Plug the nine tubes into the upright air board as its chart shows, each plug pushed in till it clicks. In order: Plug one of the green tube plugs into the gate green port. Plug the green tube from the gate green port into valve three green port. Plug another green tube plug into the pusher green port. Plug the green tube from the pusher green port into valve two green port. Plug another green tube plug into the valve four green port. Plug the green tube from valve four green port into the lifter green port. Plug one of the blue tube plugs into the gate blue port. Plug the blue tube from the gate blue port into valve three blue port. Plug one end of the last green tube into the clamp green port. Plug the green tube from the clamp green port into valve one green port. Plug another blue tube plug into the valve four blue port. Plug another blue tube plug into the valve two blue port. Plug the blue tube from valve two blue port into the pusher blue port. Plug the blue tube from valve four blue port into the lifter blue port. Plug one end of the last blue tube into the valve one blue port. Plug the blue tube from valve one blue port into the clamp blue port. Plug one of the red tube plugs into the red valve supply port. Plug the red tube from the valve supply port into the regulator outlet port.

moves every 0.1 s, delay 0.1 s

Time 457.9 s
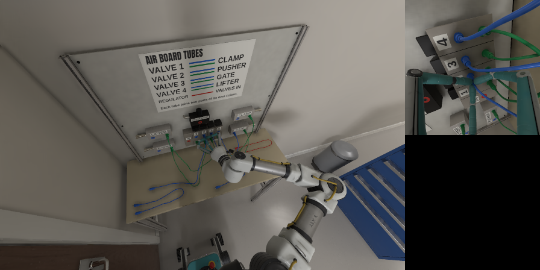C553 R503674378452523585445567451004t500493665i507505665m493505665e625649297 E484553

R501498495t500488504i510505503m490505503
R501498491t500494501
R503498487t500499500i502501500m498501500e508499492
R504498484m501500500e508499491
R505499481i499499500e510499489
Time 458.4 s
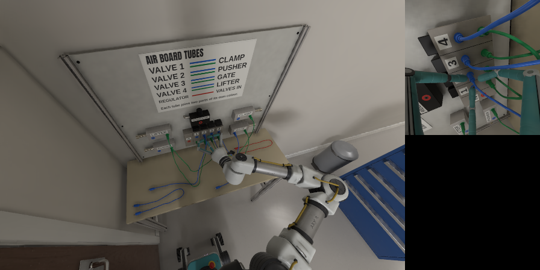C553 R504674375452523585445567451026t500481668i517510668m483509668e626649295 E484553

R505499479m501500500
R505499479
R504499480
R503499486
R501499492
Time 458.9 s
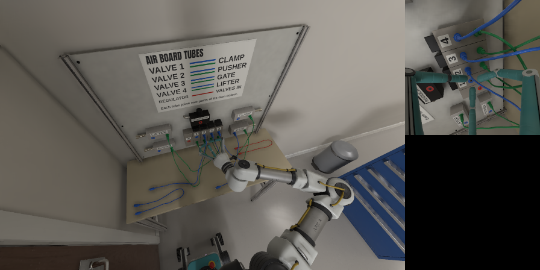C553 R507674368452522585445567451024t500482668i516509668m484509668e629649292 E484553

hold
hold
hold
hold
R500498497500500499500t500495500i505503500m495503500
R500497496499499498500t500489500i509506500m490505500
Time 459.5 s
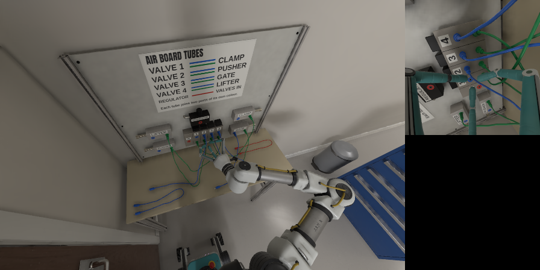C553 R507674366452523585445567451024t500482668i516509668m484509668e630649291 E484553

R501496494498499496500t500485512i514508512m486508512
R501495493498499495500t500490512i510506513m490506513
R501495492498499495500t500494510i506503510
R501495492498499495500
R501495492498499495500
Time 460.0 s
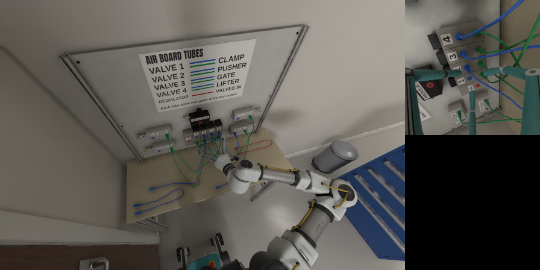C553 R508673364452527583449569448057t500465680i530518680m470518680e630648290 E484553

R501495492498498495500
R501495492498498495500
R501495492498499495500
R501495492499499494500
R500495492499499494500
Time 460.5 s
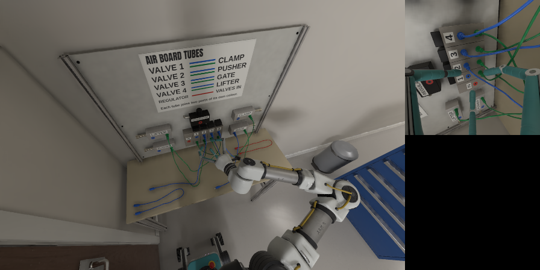C553 R509672362453533582455571446058t500465681i531518680m470518681e631647289 E484553

R501496492498499494500
R501495492498499495500
R501495492498499495500
R500495491499498495500
R500496492499499494500
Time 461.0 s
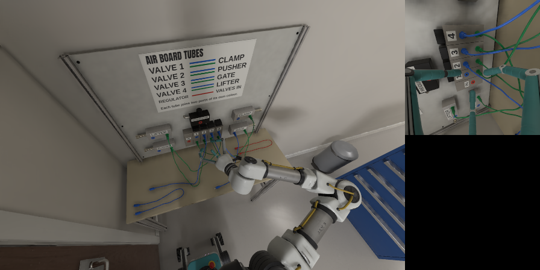C553 R509671359454538580462573443058t500465681i531518680m470518681e630645289 E484553

R501496492499499494500
R501496492499499494500e501493497
R501496492499499495500e501493496
R501495492499499495500e502495497
R500496492499499494500
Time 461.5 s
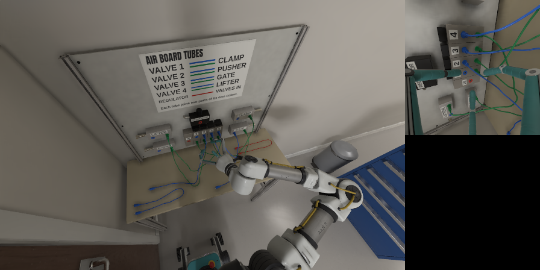C553 R510670356456543579469575442058t500465681i531518680m470518681e630642290 E484553

R500495492499498494500
R501495491499499494500
R501495491499499495500
R501496492499499494500
R501496492499499494500
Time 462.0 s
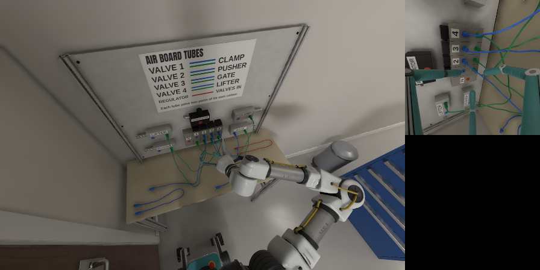C553 R511669353458547578476576440058t500465681i531518680m470518681e629640290 E484553

R501495492500499494500
R500495492500499495500
R500495492500499495500
R500496492499499494500
R501496492499499494500
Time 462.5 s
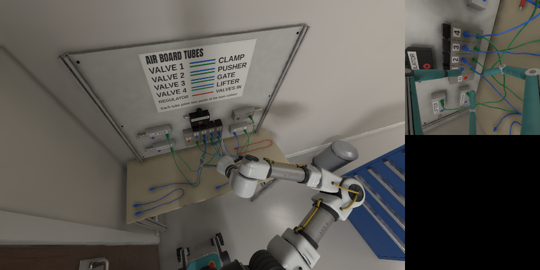C553 R512668350461551577483578440058t500465681i531518680m470518681e628638290 E484553

R501496492500499494500
R501496492500499495500
R500496492501499495500
R500496492500499494500
R500496491500499494500
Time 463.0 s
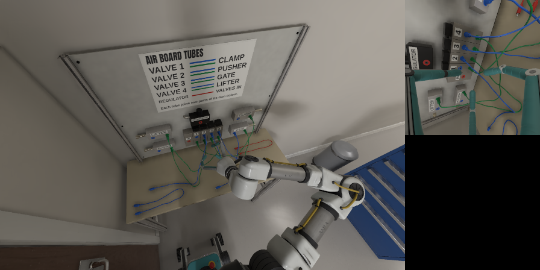C553 R513667347464554576490579439058t500465681i531518680m470518681e627636291 E484553

R501496491500499494500
R501496492501499494500
R501496492501499495500
R500496492501499494500
R500496492500499494500
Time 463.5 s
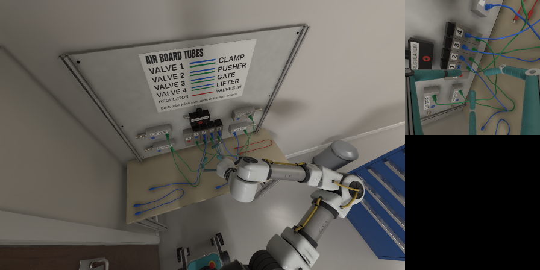C553 R514666344467556576497580440058t500465681i531518680m470518681e625633292 E484553

R500495491500499494500
R501495492501499495500
R501496491501499495500
R501496492501499495500
R500496492501499494500e499494499
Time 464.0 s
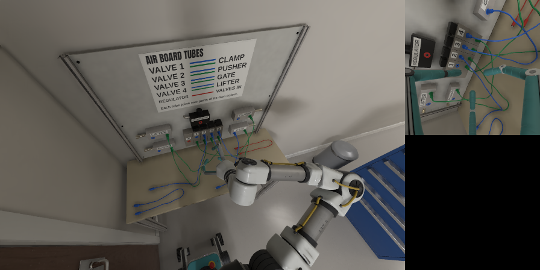C553 R515665341471558576504580441058t500465681i531518680m470518681e624631293 E484553

R500496492501499494500e499494499
R500496491501499494500e499494499
R501496491501499495500e500496498
R501497492501499495500
R501496492502499495500
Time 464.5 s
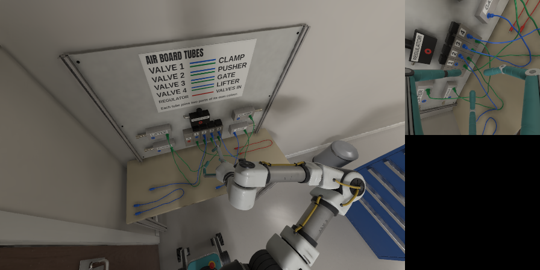C553 R516664339474559576511580442058t500465681i531518680m470518681e622627294 E484553

R500496491502499494500
R500496492501499495500
hold
hold
hold
